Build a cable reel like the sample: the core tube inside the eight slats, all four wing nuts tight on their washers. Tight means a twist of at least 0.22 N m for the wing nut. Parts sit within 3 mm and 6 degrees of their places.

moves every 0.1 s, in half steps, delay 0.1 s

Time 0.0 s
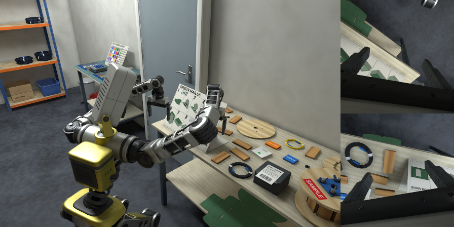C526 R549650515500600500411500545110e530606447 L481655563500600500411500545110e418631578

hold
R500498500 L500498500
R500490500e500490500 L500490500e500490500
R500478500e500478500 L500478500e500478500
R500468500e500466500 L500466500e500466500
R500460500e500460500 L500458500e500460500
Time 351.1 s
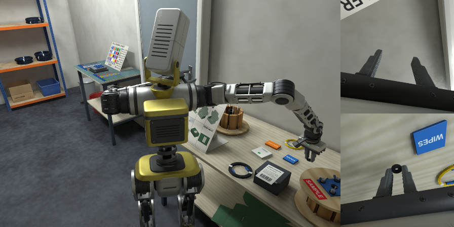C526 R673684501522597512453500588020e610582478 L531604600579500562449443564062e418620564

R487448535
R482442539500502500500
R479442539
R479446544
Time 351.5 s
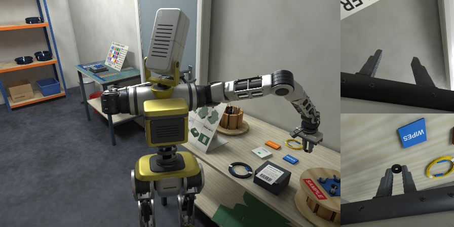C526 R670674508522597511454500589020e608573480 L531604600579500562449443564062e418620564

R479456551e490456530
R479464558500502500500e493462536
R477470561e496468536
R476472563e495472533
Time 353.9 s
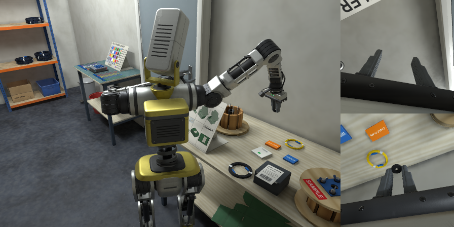C526 R648647565522597511454500589020e602551511 L529604601577500564448443563062e417620563

R498500503 B500500550
B500500560
B500500567
R499498502 B500500572
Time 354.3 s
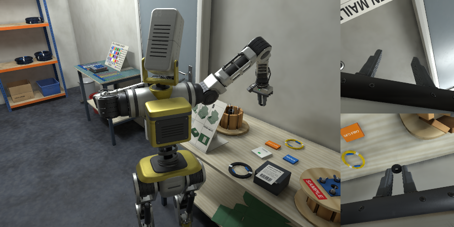C526 R634647589520597515441500580020e598551526 L511604605566500575439443554062e407620552

L497500501 B500500576
B500500577
B500500575
B500500570
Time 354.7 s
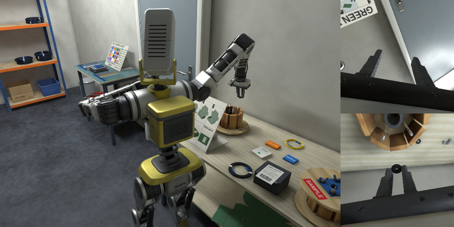C526 R608647618516597518424500565020e587551549 L484604606548500588428443539062e395620531

L503500499 B500500564
B500500556
R501500498 B500500545
B500500533
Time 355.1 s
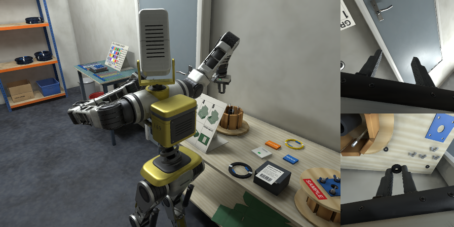C526 R582647637512597521413500550020e574551566 L463604603531500595422443525062e389620512

L502500501 B500500521
R503502499 B501500508
R504502498 L502500501 B508500494
B520500482
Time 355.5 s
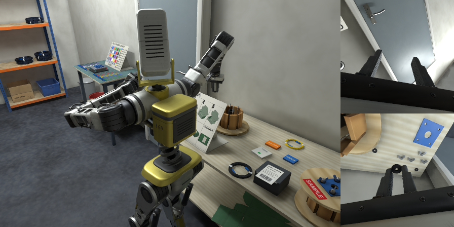C526 R575647642511597522411500546020e569551572 L457604602526500596421443521062e388620505

B534499472
R498500503 L498502503 B546498463
R501500503498502499500 L501502503 B555498455
L503502502500502500500 B560498450
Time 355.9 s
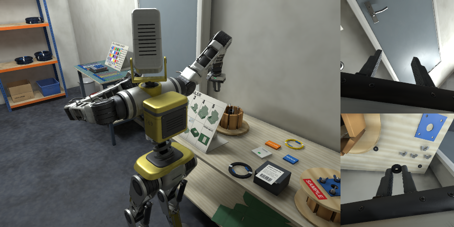C526 R579647645513597521416500554020e566551575 L458604616535500594423443528062e381620522

R500502500 B563497449
B562497449
B558497452
B550498458
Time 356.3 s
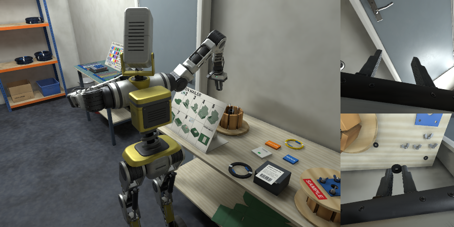C526 R584647650516597518425500567020e561551583 L460604640549500587429443541062e370620559

B541498466
L499498497 B529499476
R500498500 B515500487
R498498499
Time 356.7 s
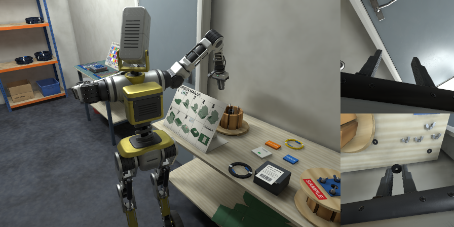C526 R587647653518597516432501573020e558551589 L463604655557500582433443547062e365620585

R499498497
hold
hold
L499500502
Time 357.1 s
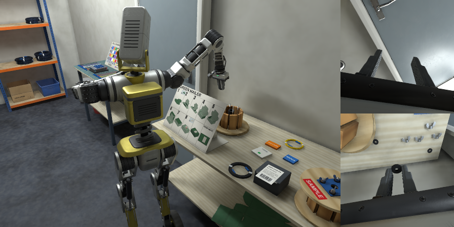C526 R587647653518597516432500573020e558551589 L463604654557500582433443547062e365620586

hold
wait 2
R503508502
R508516505
R517528511
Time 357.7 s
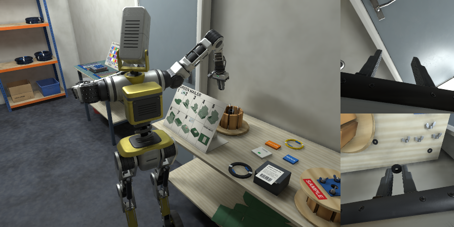C526 R588648653518597516432500573020e558551590 L463604654557500582433443547062e365620587

R524540515
R529550518
R535556520
R536560521
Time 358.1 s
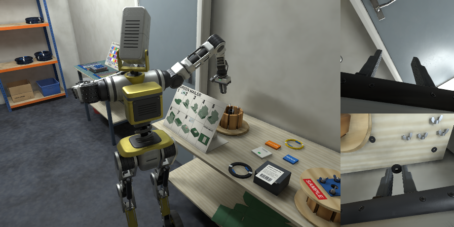C526 R593657657518597516432500573020e562558594 L463604654557500582433443547062e365620587

R536562521
R535560520
R533560519
R530560520
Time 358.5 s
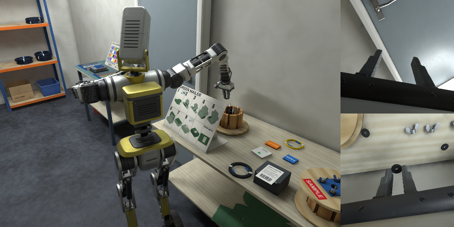C526 R601670661518597516432500573020e567571600 L463604654557500582433443547062e365620587

R527560517
R521558516
R517556514
R512550510
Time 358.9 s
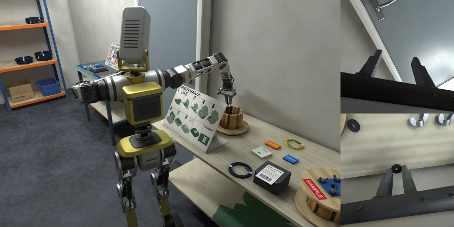C526 R606683665518597516432500573020e570585604 L463604654557500582433443547062e365620587

R509544508
R506530506
R504518505
R503508502
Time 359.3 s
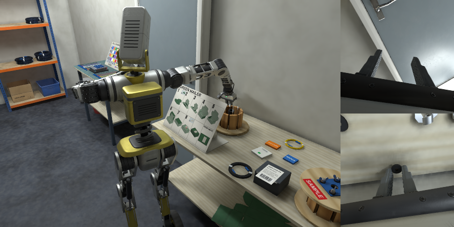C526 R608691666518597516432500573020e570595606 L463604654557500582433443547062e365620587

hold
hold
hold
R499504502
R499508502502500501500
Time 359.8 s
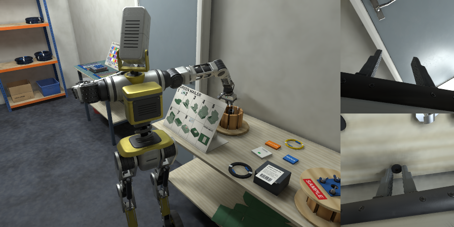C526 R608692666518597516432500573020e570596607 L463604654557500582433443547062e365620587

R500510500
R500510500
R498510499
R500508500
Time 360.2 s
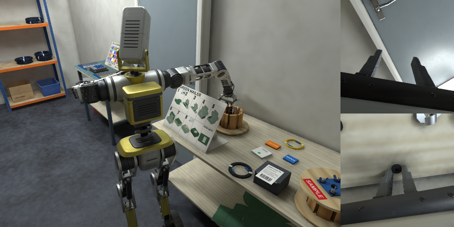C526 R608694666518597517432499573020e570597607 L463604654557500582433443547062e365620587

R501506498
R500504500
hold
hold
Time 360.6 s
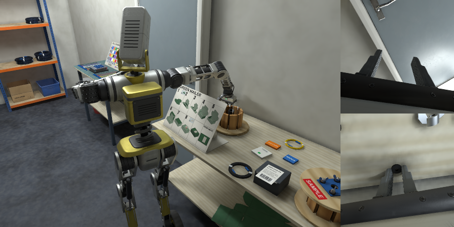C526 R608695666518597517432500573020e570598607 L463604654557500582433443547062e365620587

hold
R500500500499498502514
hold
R500500500500500500500
hold
